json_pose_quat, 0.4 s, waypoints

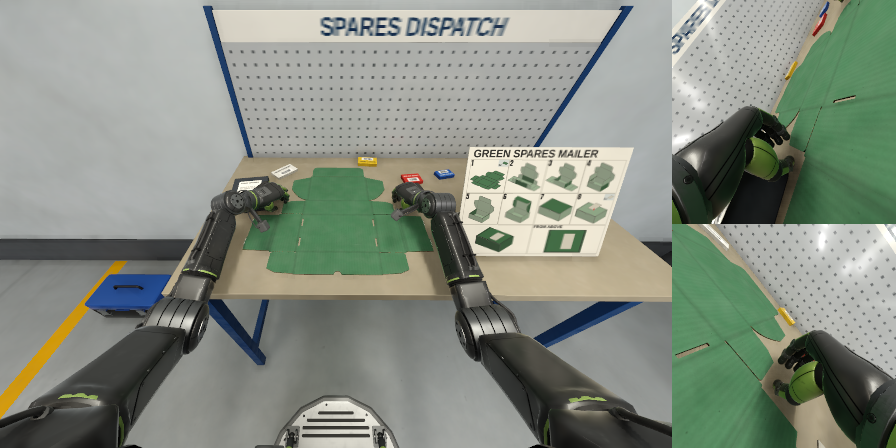R 706 -223 21, 41 -4 -91, 87 30 38, 25, tips 13 29 123, 21 69 125, 4 69 125, -12 70 122, -27 72 109. L 709 199 20, 51 -1 -86, -64 66 -39, 25, tips 13 -29 123, 21 -69 125, 4 -69 125, -12 -70 122, -27 -72 109. Base. Head 0 45. Camera 100 0 533, 71 0 -71, 0 -100 0
{"right": {"position": [0.706, -0.223, 0.021], "rotation": [0.182, 0.579, 0.787, 0.110], "gripper": 0.025, "thumb": [0.013, 0.029, 0.123], "index": [0.021, 0.069, 0.125], "middle": [0.004, 0.069, 0.125], "ring": [-0.012, 0.070, 0.122], "little": [-0.027, 0.072, 0.109]}, "left": {"position": [0.709, 0.199, 0.020], "rotation": [0.237, -0.396, 0.880, -0.113], "gripper": 0.025, "thumb": [0.013, -0.029, 0.123], "index": [0.021, -0.069, 0.125], "middle": [0.004, -0.069, 0.125], "ring": [-0.012, -0.070, 0.122], "little": [-0.027, -0.072, 0.109]}, "base": [0.000, 0.000, 0.000], "head": [-0.001, 0.787]}

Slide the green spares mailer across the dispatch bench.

{"right": {"position": [0.678, -0.220, 0.021], "rotation": [0.179, 0.580, 0.788, 0.108], "gripper": 0.037, "thumb": [0.018, 0.018, 0.125], "index": [0.021, 0.070, 0.125]}, "left": {"position": [0.680, 0.201, 0.020], "rotation": [0.233, -0.396, 0.881, -0.113], "gripper": 0.037, "thumb": [0.019, -0.018, 0.125], "index": [0.021, -0.070, 0.125]}, "base": [0.001, 0.000, 0.000], "head": [-0.002, 0.787]}
